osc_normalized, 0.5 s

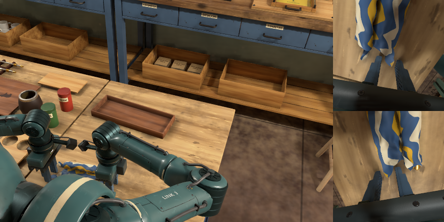R 394 -85 12, 0 0 -100, 99 13 0, 28. L 368 112 12, 0 0 -100, -99 -13 0, 28. Base. Camera -148 -415 816, 74 23 -63, 33 -94 4

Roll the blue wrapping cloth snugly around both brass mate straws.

[0.001, 0.000, -0.012, 0.000, 0.000, 0.000, 0.44, 0.000, 0.000, -0.009, 0.000, 0.000, 0.000, 0.54, 0.000, 0.000, 0.000]
